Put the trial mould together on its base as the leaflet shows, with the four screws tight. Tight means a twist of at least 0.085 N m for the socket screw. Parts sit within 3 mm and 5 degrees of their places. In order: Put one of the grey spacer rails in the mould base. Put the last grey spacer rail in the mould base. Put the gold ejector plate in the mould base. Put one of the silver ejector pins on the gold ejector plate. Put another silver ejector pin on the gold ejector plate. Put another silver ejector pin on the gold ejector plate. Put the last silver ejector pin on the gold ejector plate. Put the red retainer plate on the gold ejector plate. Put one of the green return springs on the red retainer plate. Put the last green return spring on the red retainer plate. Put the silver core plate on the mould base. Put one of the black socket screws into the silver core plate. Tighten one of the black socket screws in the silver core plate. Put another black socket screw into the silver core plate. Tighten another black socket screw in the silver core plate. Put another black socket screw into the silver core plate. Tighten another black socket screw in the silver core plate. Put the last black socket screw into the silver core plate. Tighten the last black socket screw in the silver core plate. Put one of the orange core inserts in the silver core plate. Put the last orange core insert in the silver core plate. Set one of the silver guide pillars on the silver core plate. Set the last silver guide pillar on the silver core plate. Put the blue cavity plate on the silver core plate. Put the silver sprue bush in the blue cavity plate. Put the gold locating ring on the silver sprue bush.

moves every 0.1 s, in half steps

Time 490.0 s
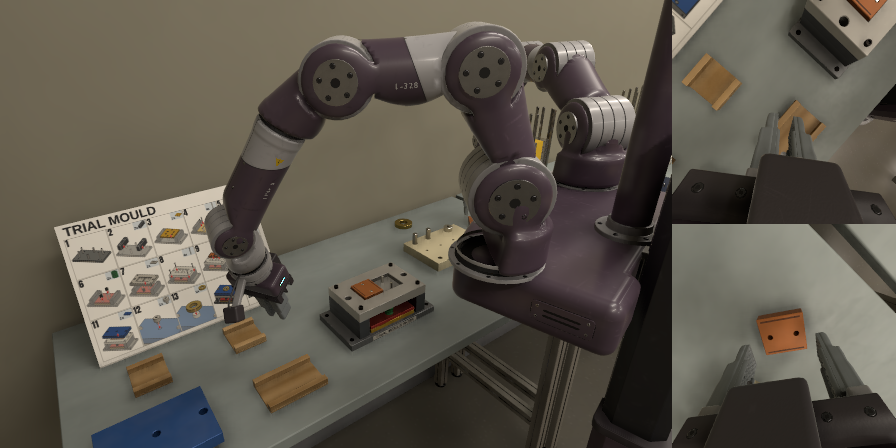C526 R605652565500600499599500484068e610536528 L468627418518591537590500456014e501520392

hold
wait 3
R499498496
hold
hold
hold
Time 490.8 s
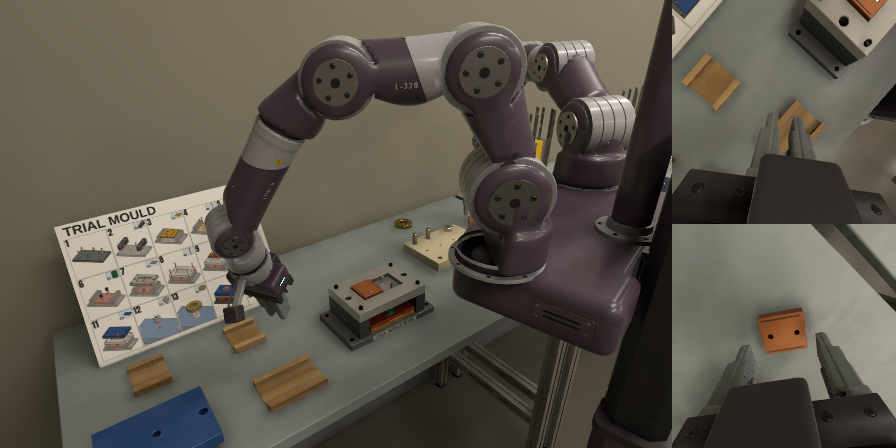C526 R605652565500600500599500484068e609536528 L468627418518591537590500456014e501520392

R502512502
R503524507500502500500
R503530507
R501528504
R502518502
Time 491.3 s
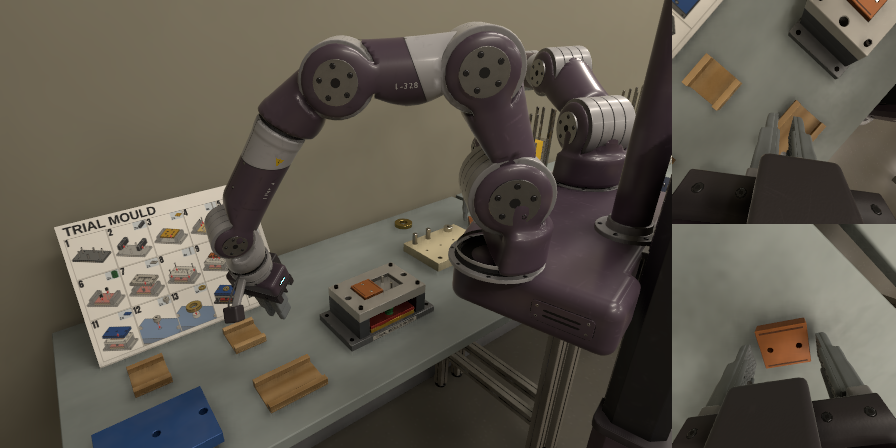C526 R605658566500600499599500483068e609542529 L468627418518591537590500456014e501520392

hold
hold
hold
hold
R501498496500500500479
hold
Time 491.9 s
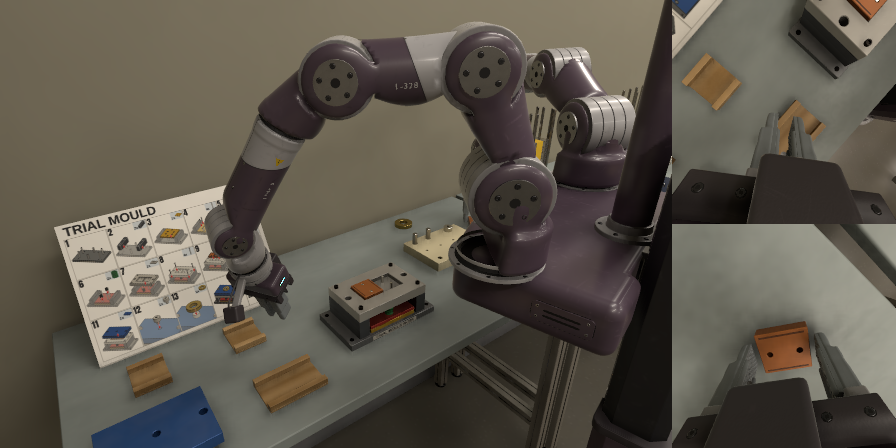C526 R605659566500600500599500483054e609542529 L468627418518591537590500456014e501520392

hold
R502498498
hold
R502498498500500500490
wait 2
R500492498
R500486498
R498472498502506500500
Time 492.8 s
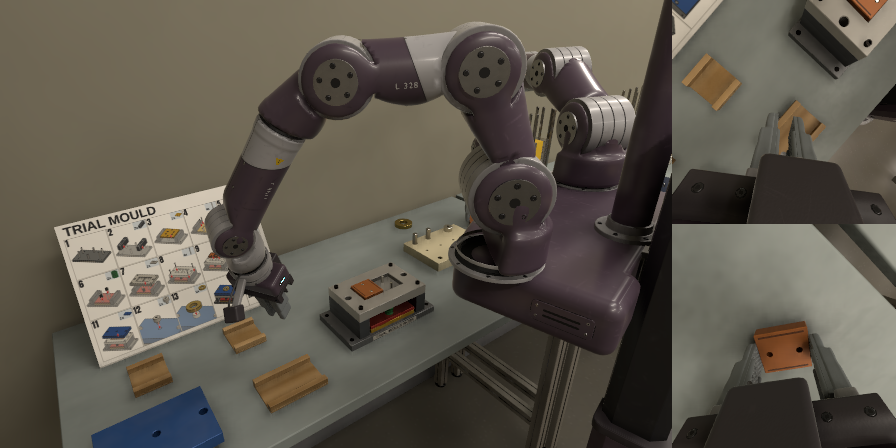C526 R605657566500600499599500483054e609541529 L468627418518591537590500456014e501520392

R497462493502512500500
R489452480500514500500
R480452462498514500500
R472448448500514500500
R468446440500514500500
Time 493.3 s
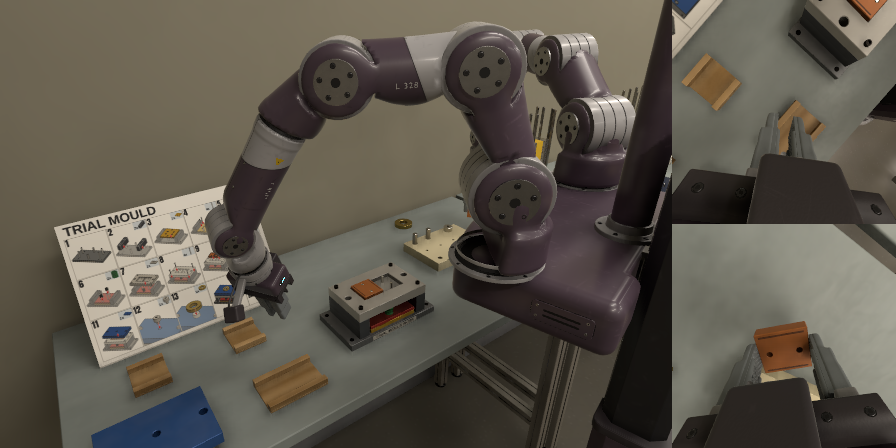C526 R601647560500600500596500471054e607529524 L468627418518591537590500456014e501520392

R458458430498514500500
R448476426498514502500
R442484425498514502500
R442486423498514500500
R441484421498514500500
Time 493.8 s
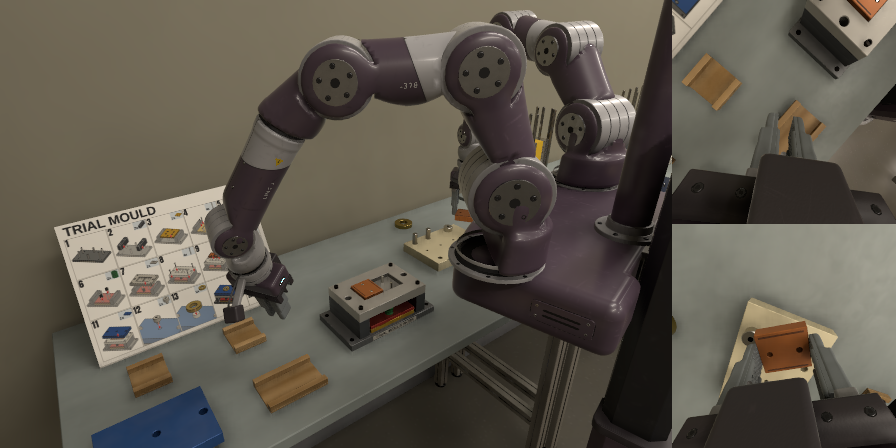C526 R586640539501600500591500458054e597519515 L468627418518591537590500456014e501520392

R440484423500514502500
R444484423500514502500
R446486424498514502500
R444486423498514502500
R440484425498514500500
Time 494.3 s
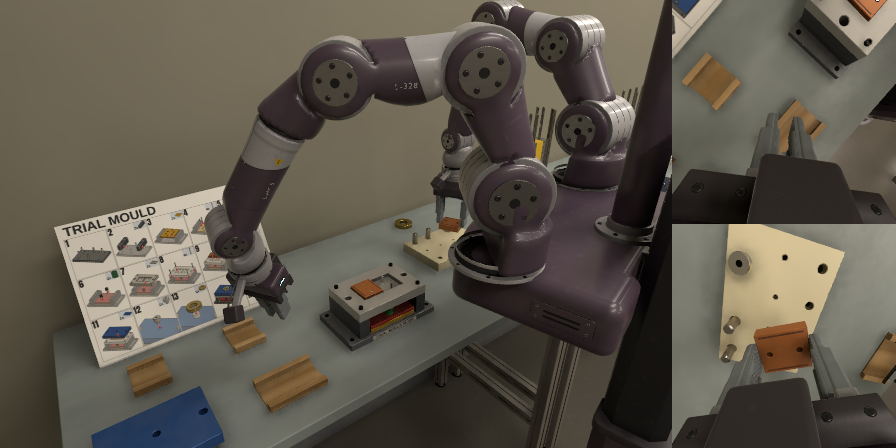C526 R571637519500600500584500446054e585513504 L468627418518591537590500456014e501520392

R440482425500514500500
R442482425500514502500
R442480425498514502500
R442480425498514502500
R440486423498514502500
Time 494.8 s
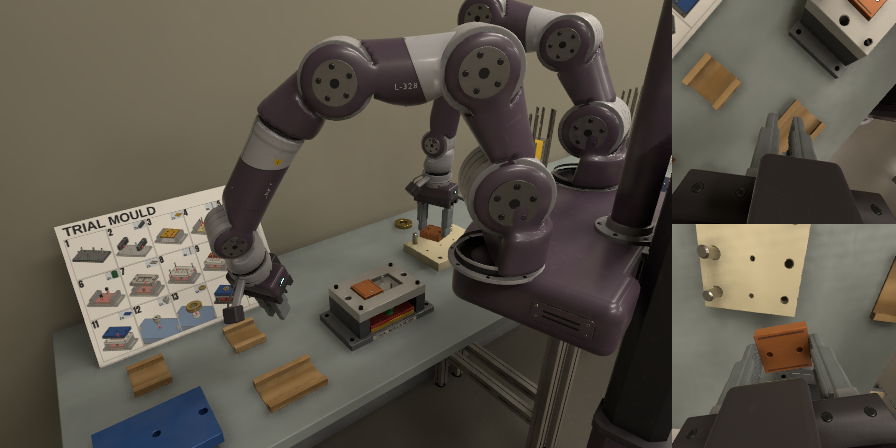C526 R555632500500600500577500436054e574509489 L468627418518591537590500456014e501520392

R442492423498514502500
R442496423498514500500
R442498423500514502500
R442498425500514502500
R442498427498516502500
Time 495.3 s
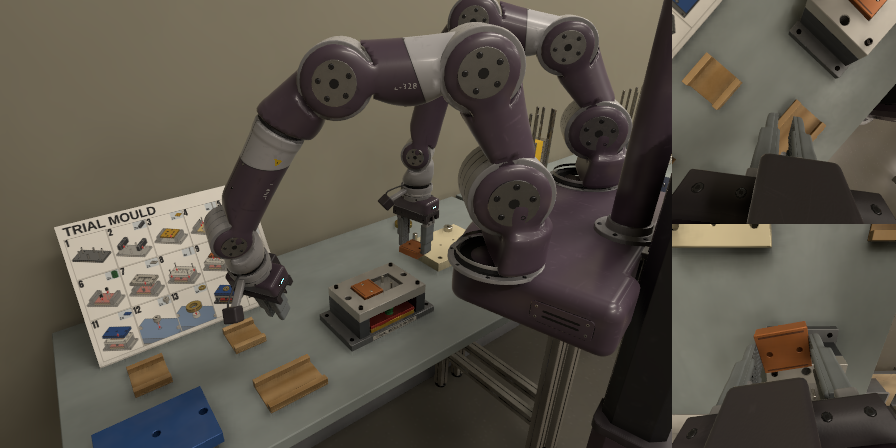C526 R539632480500600500567500426054e564510474 L468627418518591537590500456014e501520392

R441498429498514502500
R443498429498514502500
R450498436500514502500
R459498444500514502500
R467500458498514502500
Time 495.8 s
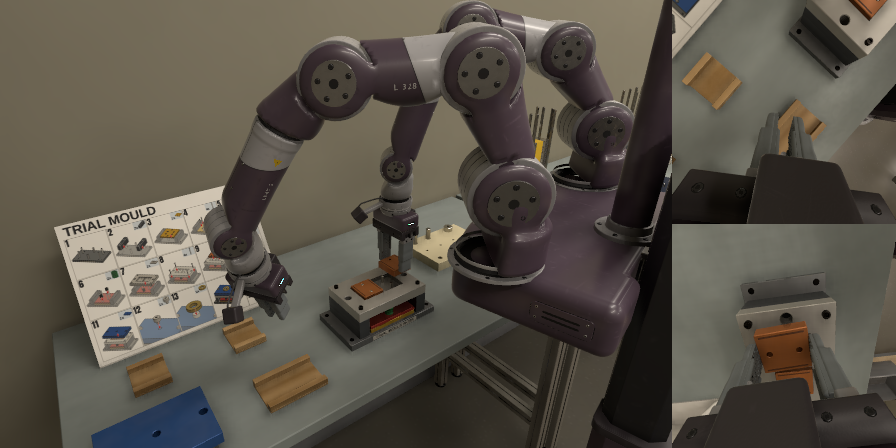C526 R526633464499600500557500418054e558512462 L468627418518591537590500456014e501520392

R473506469498514500500
R481506480500508500500
R488504488
hold
hold
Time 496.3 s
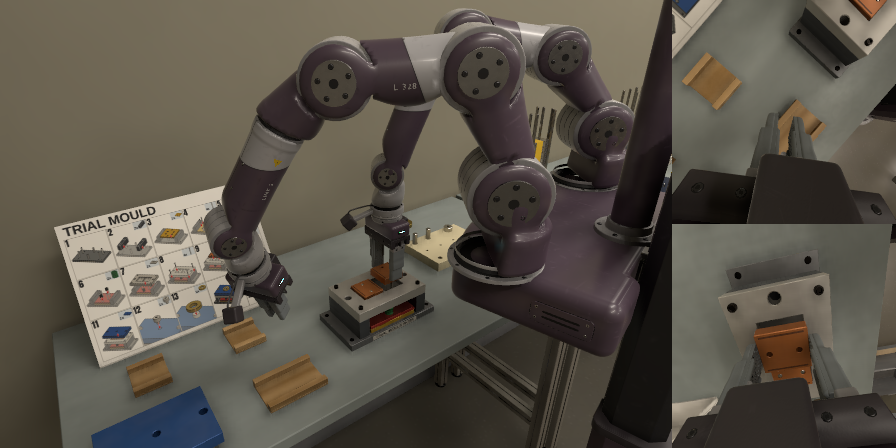C526 R522635460500600500553500415054e555515458 L468627418518591537590500456014e501520392

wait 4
R504496501
hold
hold
hold
R502504500
R502510500
